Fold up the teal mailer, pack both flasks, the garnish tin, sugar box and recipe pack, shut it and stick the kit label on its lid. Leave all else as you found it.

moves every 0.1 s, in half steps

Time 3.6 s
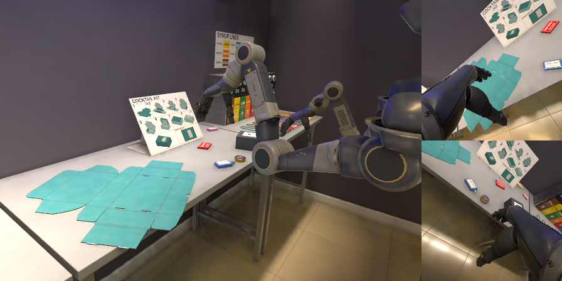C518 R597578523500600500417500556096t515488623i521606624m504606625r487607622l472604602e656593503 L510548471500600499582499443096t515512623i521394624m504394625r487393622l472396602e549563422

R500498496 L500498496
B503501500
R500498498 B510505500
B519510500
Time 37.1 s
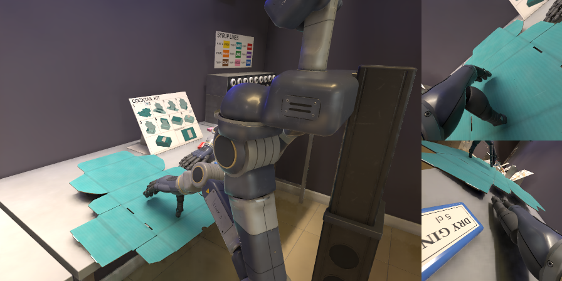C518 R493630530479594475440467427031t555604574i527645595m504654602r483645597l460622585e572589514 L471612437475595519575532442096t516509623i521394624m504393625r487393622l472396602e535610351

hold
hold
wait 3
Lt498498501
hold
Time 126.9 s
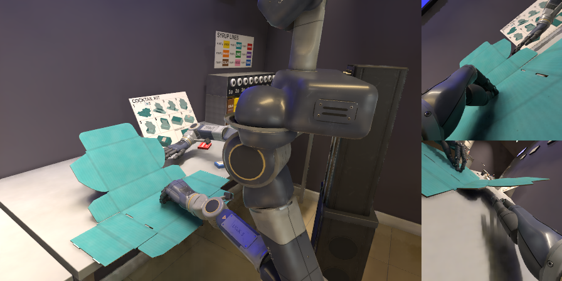C518 R463623528473588461450453427030t555604574i527643597m504654602r482645597l460622585e544583521 L474616450449570550549571450000t512450622i522453624m503448627r487453622l472451610e552607346

R460498441
R462498442e498516486
R462496442498500502500
R460492441496498504500
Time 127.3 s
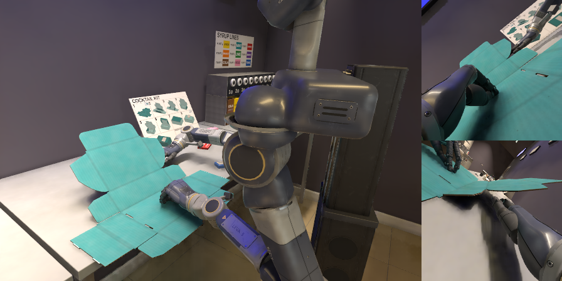C518 R454623515473588461450452428030t555604574i527643597m504654602r482645597l460622585e542586518 L474616450449570550549571450000t512450622i522453624m503448627r487453622l472451610e552607346

R460490441
R462488444498498502500
R467488448498496502500
R474492459498496502500e487500495
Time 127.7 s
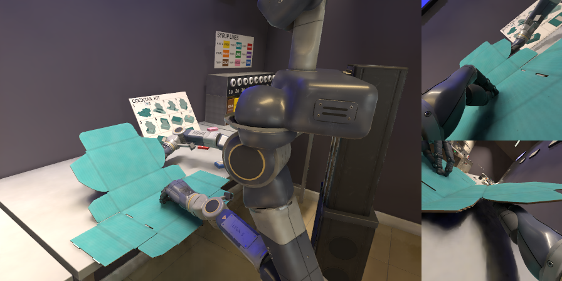C518 R446620503473587458453450428030t555604574i527643597m504654602r482645597l460622585e538588515 L474616450449570550549571450000t512450622i522453624m503448627r487453622l472451610e552607346

R483494470498498502500t499500500
R492492481498498502500t499501500
R496490483498496502500t501500500
R496488479498496502500t500501500
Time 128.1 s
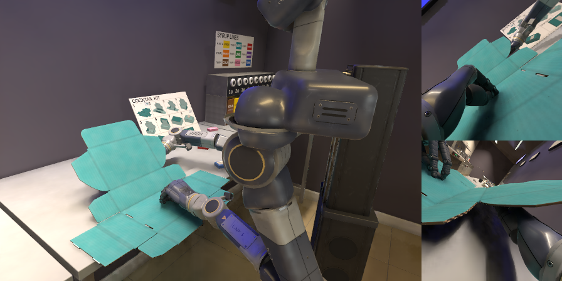C518 R443619498473586456455448427029t555604574i527643597m504654602r482645597l460622585e536588514 L474616450449570550549571450000t512450622i522453624m503448627r487453622l472451610e552607346

R497486475498494502500t501500500
R499486474498494502500t501500500
R501484474500494500500
R505486474500494500500
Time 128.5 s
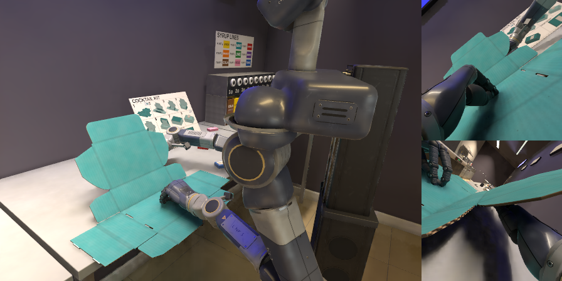C518 R443616492474585454458447426029t555604574i527643597m504654602r482645597l460622585e535589513 L474616450450570550549571450000t512450622i522453624m503448627r487453622l472451610e552607346

R509488475500494500500t502499500
R513492475500494500500t501500500
R516496478500494500500
R520500478500494500500e516506500
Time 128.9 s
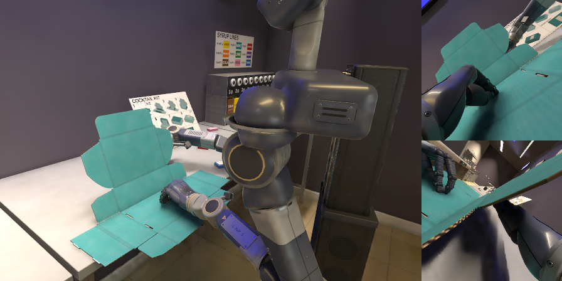C518 R445614487476585453462447424029t555604574i527643597m504654602r482645597l460622585e537590513 L474616450450570550549571450000t512450622i522453624m503448627r487453622l472451610e552607346

R522506480502494500500t502499500
R522510482504494498500t502499500
R522514484504494498500
R522514484506494499500t503499500
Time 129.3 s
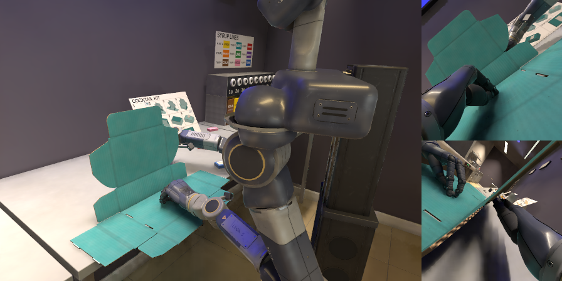C518 R450616484479586454464449422029t554605574i527643597m504654602r482645597l460622585e540592512 L474616450450570550549571450000t512450622i522453624m503448627r487453622l472451610e552607346

R524514484506496497500
R524514486508496497500t504499500
R524512486508496497500t504498500
R524506484506498499500
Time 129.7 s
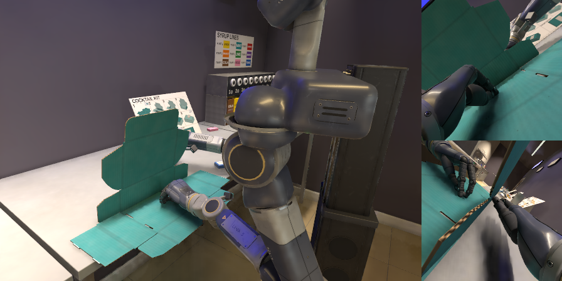C518 R455619481483589458465454418029t554605574i527643597m504654602r482645597l460622585e543594511 L474616450450570550549571450000t512450622i522453624m503448627r487453622l472451610e552607346

R526504485504500498500t505498500
R528506483t508497500
R524506484t502499500
R518506486502498502500t505498500e519508496
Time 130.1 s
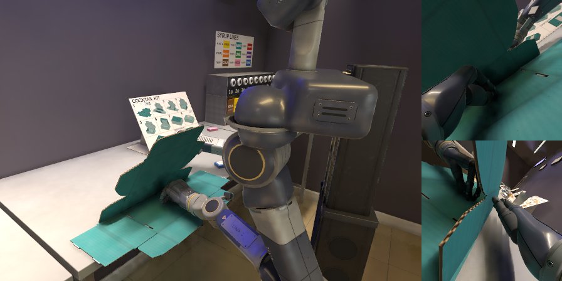C518 R460620478483590459464456418029t554605574i527643597m504654602r482645597l460622585e548597509 L474616450449570550549571450000t512450622i522453624m503448627r487453622l472451610e552607346

R511504489t506497500
Rt508497500
hold
hold
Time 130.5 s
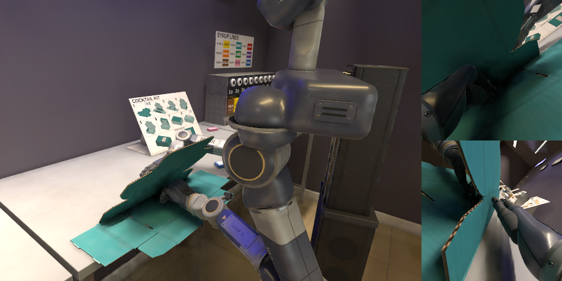C518 R461621477483590460465456417029t555604575i527643597m504654602r482645597l460622585e550597509 L474616450450570550549571450000t512450622i522453625m503448627r487453622l472451610e552607346

Rt507497500
hold
hold
hold
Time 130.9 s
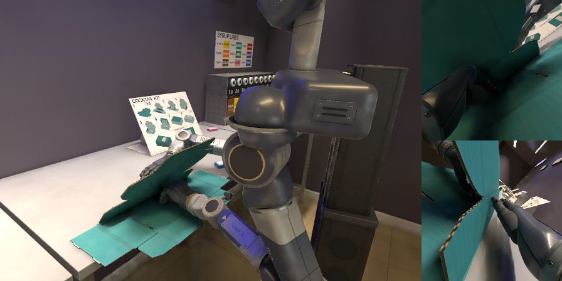C518 R461621477483590460465456417030t556604574i527643597m504654602r482645597l460622585e550597509 L474616450450570550549571450000t512450622i522453625m503448627r487453622l472451610e552607346

hold
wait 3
Rt505498499
hold
hold
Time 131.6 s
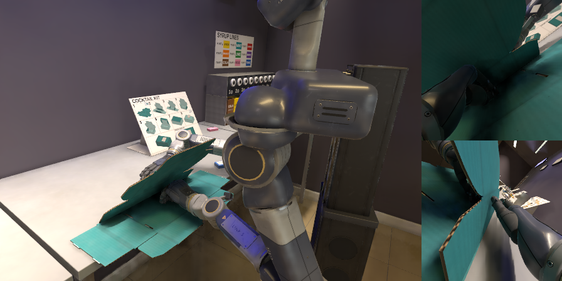C518 R462621477483590460465456417030t557603574i527643597m504654602r482645597l460622585e550597509 L474616450449570550549571450000t512450622i522453625m503448627r487453622l472451610e552607346

Rt502500500
hold
Rt501500501
Rt504498500
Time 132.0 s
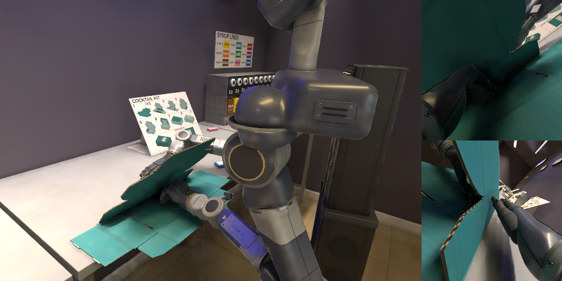C518 R462621477483590460465456417029t556604574i527643597m504654602r482645597l460622585e550597509 L474616450449570550549571450000t512450622i522453625m503448627r487453622l472451610e552607346

hold
hold
Rt503498501
hold
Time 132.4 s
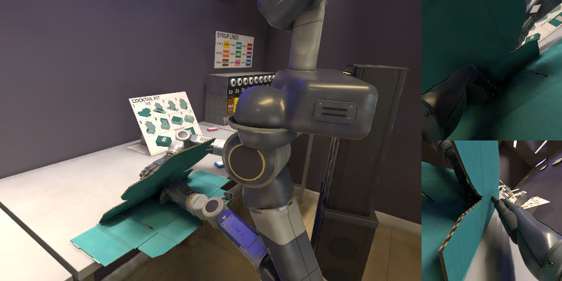C518 R461621477483590460465456417030t556604574i527643597m504654602r482645597l460622585e550597509 L474616450450570550549571450000t512450622i522453625m503448627r487453622l472451610e552607346

hold
hold
hold
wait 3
Rt502499501
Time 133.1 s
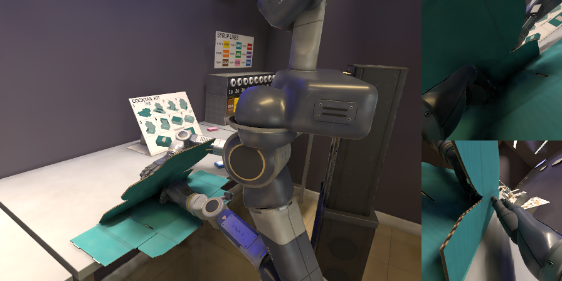C518 R462621477483590459465456417030t557603574i527643597m504654602r482645597l460622585e550597509 L474616450449570550549571450000t512450622i522453625m503448627r487453622l472451610e552607346

hold
Rt501499501
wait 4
Rt501500500
hold
hold
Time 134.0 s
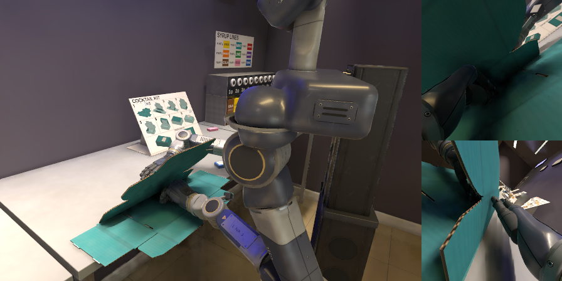C518 R462621477483590460465456417029t556604574i527643597m504654602r482645597l460622585e550597509 L474616450449570550549571450000t512450622i522453625m503448627r487453622l472451610e552607346

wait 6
Rt502499501
hold
hold
hold
Rt501499501
hold
hold
Rt502499500
hold
Rt501499500
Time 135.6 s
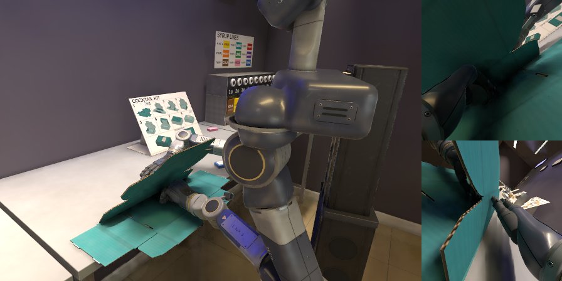C518 R462621477483590460465456417030t556604574i527643597m504654602r482645597l460622585e550597509 L474616450449570550549571450000t512450622i522453625m503448627r487453622l472451610e552607346

hold
hold
Rt501499500
hold
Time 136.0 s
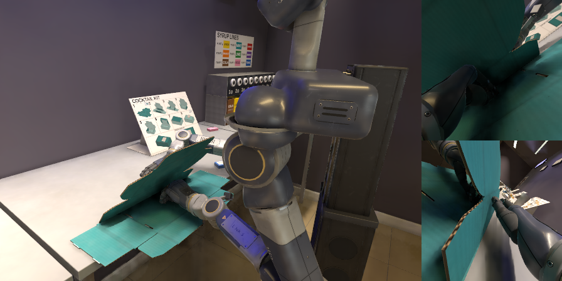C518 R462621477483590460465456417030t555604574i527643597m504654602r482645597l460622585e550597509 L474616450449570550549571450000t512450622i522453625m503448627r487453622l472451610e552607346

Rt501499501
Rt502499501
Rt503499501
Rt502499501
Rt502500501
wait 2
Rt503499500
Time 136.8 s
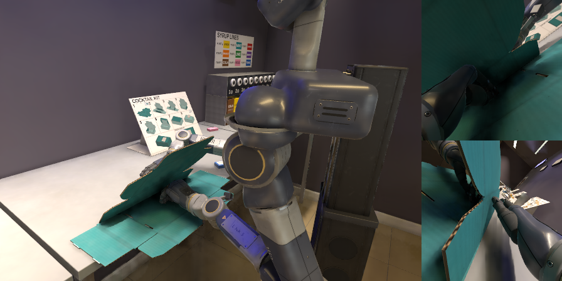C518 R462621477483590459465456417029t554604574i527643597m504654602r482645597l460622585e550597509 L474616450449570550549571450000t512450622i522453625m503448627r487453622l472451610e552607346

hold
Rt504498500
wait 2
Rt504498500
Rt505498500
Rt506498500
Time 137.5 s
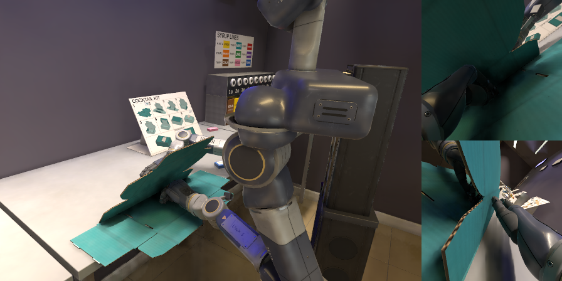C518 R461621477483590460465456417030t555604574i527643597m504654602r482645597l460622585e550597509 L474616450449570550549571450000t512450622i522453625m503448627r487453622l472451610e552607346

Rt507497500
Rt506498500
hold
Rt505498500
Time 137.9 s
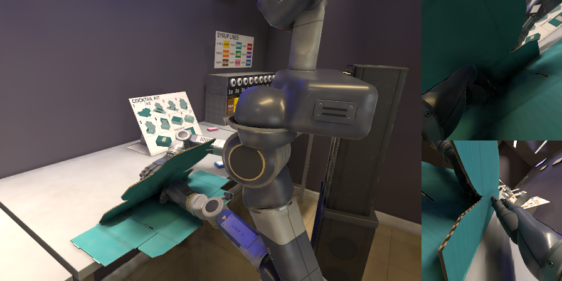C518 R461621477483590460465456417030t557603574i527643597m504654602r482645597l460622585e550597509 L474616450449570550549571450000t512450622i522453625m503448627r487453622l472451610e552607346

Rt501499501
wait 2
Rt501499500
Rt500499500
hold
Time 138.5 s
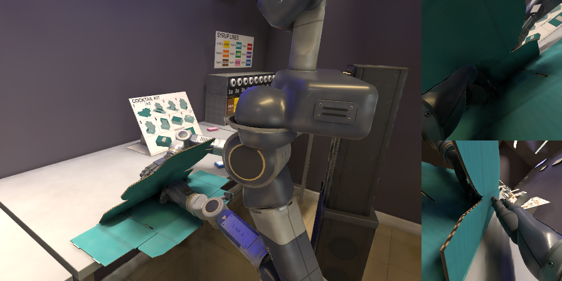C518 R462621477483590460465456417030t556603574i527643597m504654602r482645597l460622585e550597509 L474616450449570550549571450000t512450622i522453625m503448627r487453622l472451610e552607346

Rt500500501
Rt501500501
Rt500500501
Rt498501501
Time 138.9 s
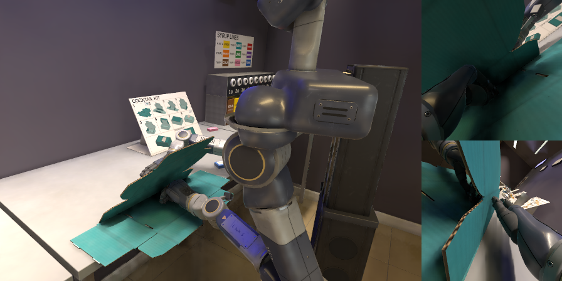C518 R462621477483590459465456417029t554604574i527643597m504654602r482645597l460622585e550597509 L474616450449570550549571450000t512450622i522453625m503448627r487453622l472451610e552607346

Rt497501501
Rt498500500
hold
Rt503499500
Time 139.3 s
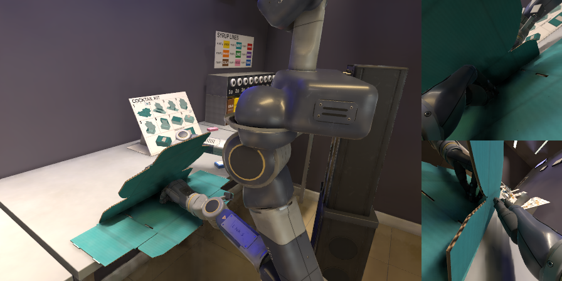C518 R462621477483590460465456417028t550605574i527643597m504654602r482645597l460622585e550597509 L474616450449570550549571450000t512450622i522453625m503448627r487453622l472451610e552607346

Rt503499500
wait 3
Rt502499500
hold
Rt501500501
Rt503499500
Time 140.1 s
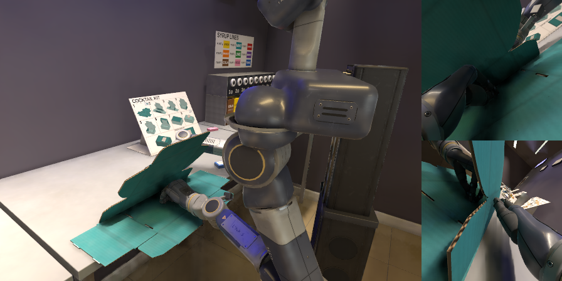C518 R462621477483590460465456417028t550605574i527643597m504654602r482645597l460622585e550597509 L474616450449570550549571450000t512450622i522453625m503448627r487453622l472451610e552607346

Rt501500500
Rt502499500
Rt501500500
hold
hold
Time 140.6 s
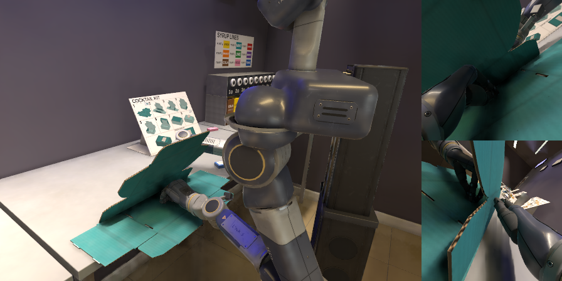C518 R462621477483590460465456417028t549606574i527643597m504654602r482645597l460622585e550597509 L474616450449570550549571450000t512450622i522453625m503448627r487453622l472451610e552607346

Rt502499501
hold
hold
hold
Rt503499500
hold
hold
hold
hold
hold
hold
hold
hold
Rt502499501
hold
hold
hold
hold
hold
hold
Rt503499500
hold
hold
hold
hold
hold
hold
Rt502499501
hold
hold
hold
hold
hold
hold
hold
hold
hold
hold
Rt503499500
hold
hold
hold
hold
Rt502499501
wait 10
Rt502499500
hold
hold
hold
hold
Rt501500501
Rt502499501
Rt502499501
hold
hold
hold
hold
hold
hold
Rt502499500
hold
hold
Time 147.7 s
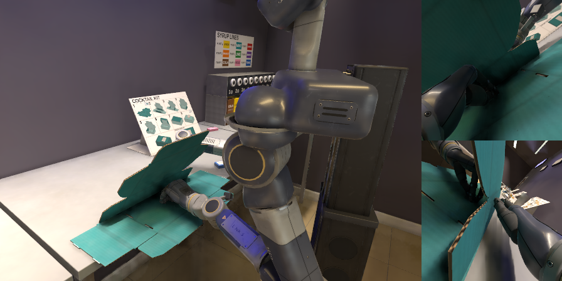C518 R462621477483590460465456417028t549605574i527643597m504654602r482645597l460622585e550597509 L474616450449570550549571450000t512450622i522453625m503448627r487453622l472451610e552607346

Rt503499500
Rt502500501
Rt503499500
Rt502499500
hold
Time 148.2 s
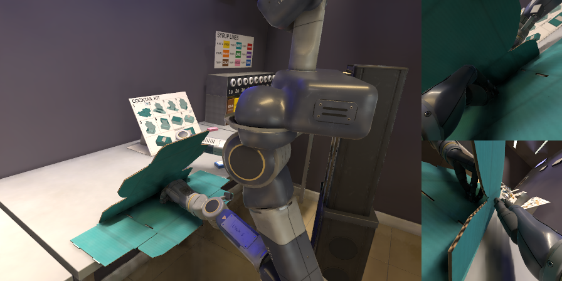C518 R462621477483590460465456417028t549606574i527643597m504654602r482645597l460622585e550597509 L474616450449570550549571450000t512450622i522453625m503448627r487453622l472451610e552607346

hold
Rt502500501
Rt503499501
R500500500t502499501
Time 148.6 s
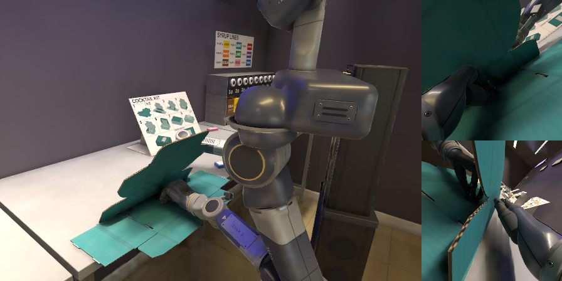C518 R462621477483590460465456417027t549606574i527643597m504654602r482645597l460622585e550597509 L474616450449570550549571450000t512450622i522453625m503448627r487453622l472451610e552607346

R496500504t503499500
R489498507
R485496512
R480496514
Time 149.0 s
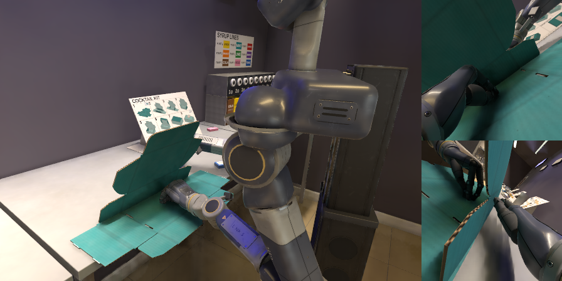C518 R459620479483590460465456417028t550606574i527643597m504654602r482645597l460622585e548596510 L474616450449570550549571450000t512450622i522453625m503448627r487453622l472451610e552607346

R478496514498500502500
R478496514496500502500t501499501
R480496516496502504500
R482494518494502503500
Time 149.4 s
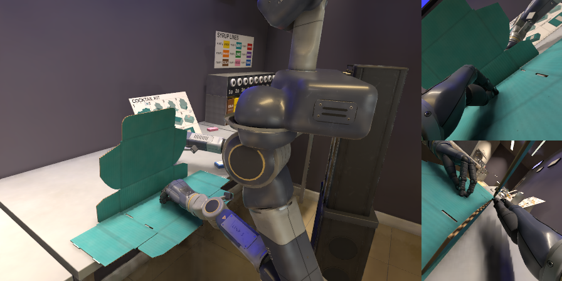C518 R454619482482588457465453419028t550605575i527643597m504654602r482645597l460622585e543594511 L474616450449570550549571450000t512450622i522453625m503448627r487453622l472451610e552607346

R486490521494504503500
R488488519494504503500t502500500
R490488519496504504500t500501500
R492490519496504504500t502500499
